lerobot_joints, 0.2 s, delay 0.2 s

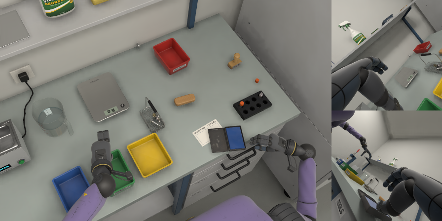R joints -5 29 47 113 121 -73 -60, 394 -405 61, 59 61 -53, 38 38 85, 36, tips 17 15 105, 26 66 107, 7 66 107. L joints 147 44 -118 114 64 -46 71, 581 151 254, 43 -13 -89, -85 26 -45, 83, tips 16 11 104, 26 -92 107, 7 -92 107. Torso joints 260. Camera 78 245 1393, 41 -26 -87, -49 -87 4
{"right_j1.pos": -4.9, "right_j2.pos": 29.4, "right_j3.pos": 47.1, "right_j4.pos": 113.1, "right_j5.pos": 121.4, "right_j6.pos": -72.8, "right_j7.pos": -60.4, "right_grip.pos": 44, "right_thumb_x.pos": 16.6, "right_thumb_y.pos": 14.6, "right_thumb_z.pos": 105.4, "right_index_x.pos": 26.3, "right_index_y.pos": 66.3, "right_index_z.pos": 106.6, "right_middle_x.pos": 7.2, "right_middle_y.pos": 66.3, "right_middle_z.pos": 106.6, "left_j1.pos": 147.1, "left_j2.pos": 44.3, "left_j3.pos": -118.0, "left_j4.pos": 114.2, "left_j5.pos": 64.4, "left_j6.pos": -46.1, "left_j7.pos": 70.6, "left_grip.pos": 100, "left_thumb_x.pos": 16.5, "left_thumb_y.pos": 11.0, "left_thumb_z.pos": 104.1, "left_index_x.pos": 26.3, "left_index_y.pos": -92.2, "left_index_z.pos": 106.8, "left_middle_x.pos": 7.2, "left_middle_y.pos": -92.2, "left_middle_z.pos": 106.8, "t1.pos": 260.2}

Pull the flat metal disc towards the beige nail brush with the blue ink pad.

{"right_j1.pos": -4.4, "right_j2.pos": 19.5, "right_j3.pos": 48.8, "right_j4.pos": 112.3, "right_j5.pos": 124.2, "right_j6.pos": -72.3, "right_j7.pos": -67.8, "right_grip.pos": 44, "right_thumb_x.pos": 16.6, "right_thumb_y.pos": 13.9, "right_thumb_z.pos": 105.8, "right_index_x.pos": 26.3, "right_index_y.pos": 66.3, "right_index_z.pos": 106.2, "right_middle_x.pos": 7.2, "right_middle_y.pos": 66.3, "right_middle_z.pos": 106.2, "left_j1.pos": 147.1, "left_j2.pos": 44.2, "left_j3.pos": -118.0, "left_j4.pos": 114.2, "left_j5.pos": 64.3, "left_j6.pos": -46.1, "left_j7.pos": 70.6, "left_grip.pos": 100, "left_thumb_x.pos": 16.5, "left_thumb_y.pos": 11.1, "left_thumb_z.pos": 104.5, "left_index_x.pos": 26.3, "left_index_y.pos": -92.4, "left_index_z.pos": 106.7, "left_middle_x.pos": 7.2, "left_middle_y.pos": -92.4, "left_middle_z.pos": 106.7, "t1.pos": 260.3}
